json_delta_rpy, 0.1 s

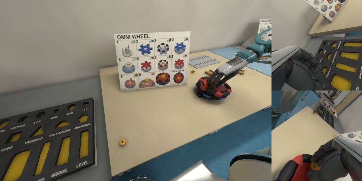R 366 -521 85, 1 4 -100, 23 97 4, 17, tips 15 31 124, 24 63 125, 6 63 125. L 363 361 172, 0 0 -100, -82 58 0, 31, tips 15 -24 125, 24 -70 126, 6 -70 125. Base. Head -23 44. Camera 203 -31 381, 66 -27 -70, -38 -92 0

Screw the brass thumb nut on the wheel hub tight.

{"right": {"grip": 0.00, "thumb": {"thumb_x": 1.0, "thumb_y": 8.9, "thumb_z": -3.8}, "index": {"index_x": 0.2, "index_y": -4.4, "index_z": -1.7}, "middle": {"middle_x": -1.0, "middle_y": -4.1, "middle_z": -2.9}}}
